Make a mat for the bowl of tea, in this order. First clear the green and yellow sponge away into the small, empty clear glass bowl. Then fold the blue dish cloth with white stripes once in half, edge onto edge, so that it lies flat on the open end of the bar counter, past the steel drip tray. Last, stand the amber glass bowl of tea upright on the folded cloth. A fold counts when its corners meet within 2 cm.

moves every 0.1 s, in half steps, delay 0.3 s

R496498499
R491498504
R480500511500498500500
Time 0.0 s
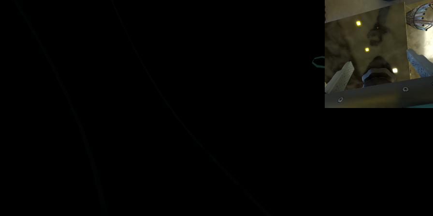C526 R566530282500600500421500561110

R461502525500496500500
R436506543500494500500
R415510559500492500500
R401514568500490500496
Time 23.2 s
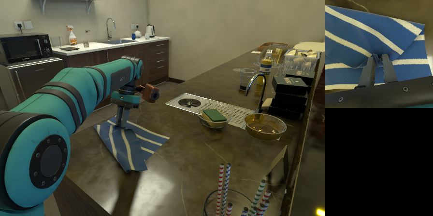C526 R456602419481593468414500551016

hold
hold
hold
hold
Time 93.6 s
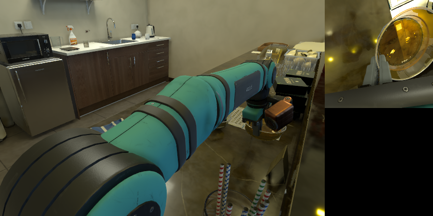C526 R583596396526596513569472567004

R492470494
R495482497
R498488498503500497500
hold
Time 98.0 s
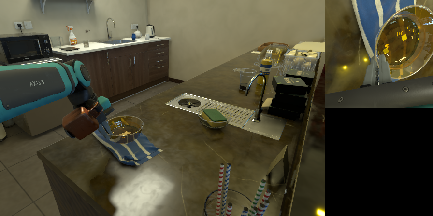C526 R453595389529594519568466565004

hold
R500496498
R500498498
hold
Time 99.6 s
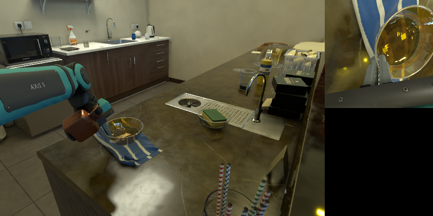C526 R453596389529594519568466565004

hold
R499496496
R497486495
R492472492
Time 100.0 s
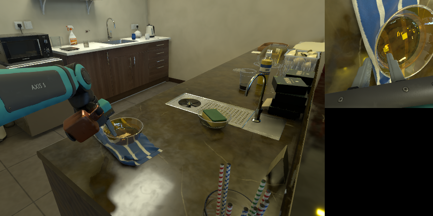C526 R453597389529594518568466565032

R484446485
R475422479500500500506
R466402469
R458394460500500500505
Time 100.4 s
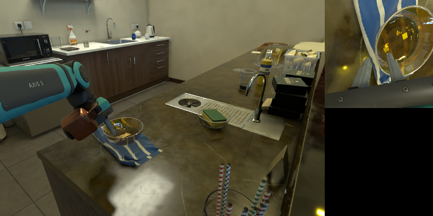C526 R452594388529594519568466565032

R455398457
R457410456
R467432464
R478452474
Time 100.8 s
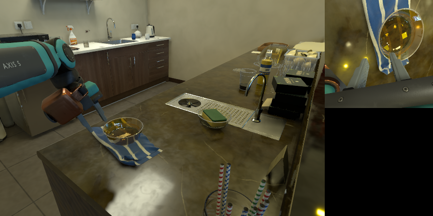C526 R446578383529594519568466565043

R489476486
hold
R499494496
hold
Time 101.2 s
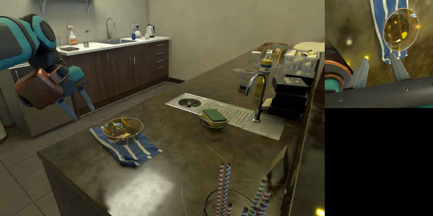C526 R441567378529594519568466565043

hold
hold
hold
hold
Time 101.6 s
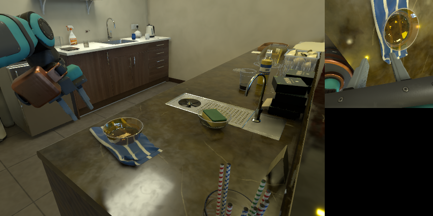C526 R440566377529594518568466565043

hold
hold
hold
hold
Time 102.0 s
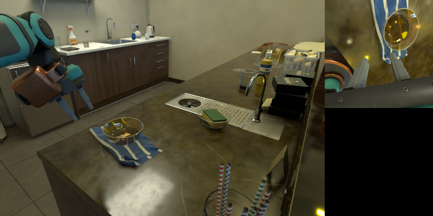C526 R440566377529594518568466565043

hold
hold
hold
hold
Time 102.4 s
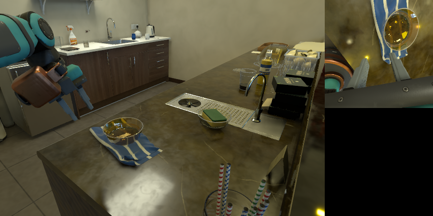C526 R440566377529594518568466565043

hold
hold
hold
hold
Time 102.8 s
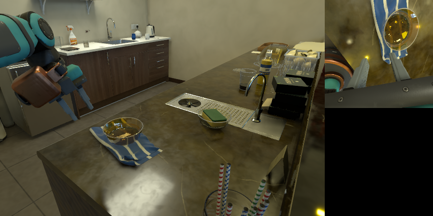C526 R440566377529594518568466565043

done
